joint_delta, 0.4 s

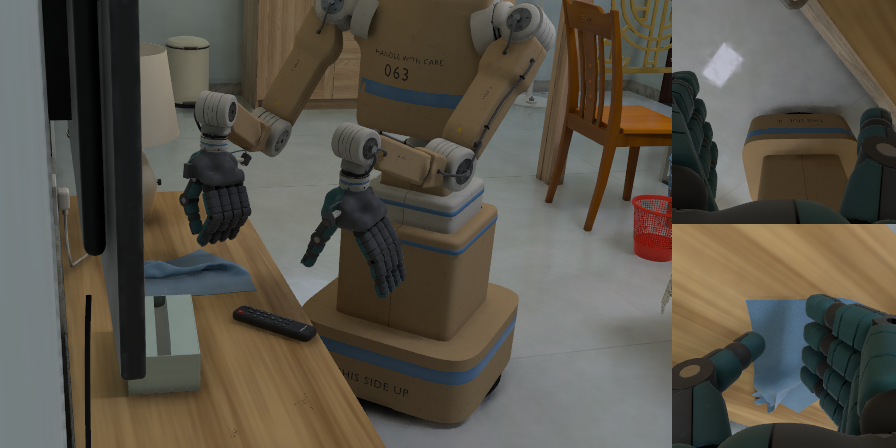R joints 32 20 98 20 -112 -66, 568 -289 536, 9 -1 -100, 21 98 1, 39, tips 0 -34 180, 43 31 184, 14 31 184, -14 31 184, -43 31 184. L joints 45 -8 81 -4 -116 106, 576 69 535, -5 0 -100, 0 -100 0, 156, tips 0 97 180, 43 -93 183, 14 -93 183, -14 -93 183, -43 -93 183. Torso joints 239. Camera 2082 772 1268, -84 -41 -36, -46 89 6

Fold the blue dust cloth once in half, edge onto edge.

R502500468507512488501t500499500i500499500m500500500r500500500l500499500
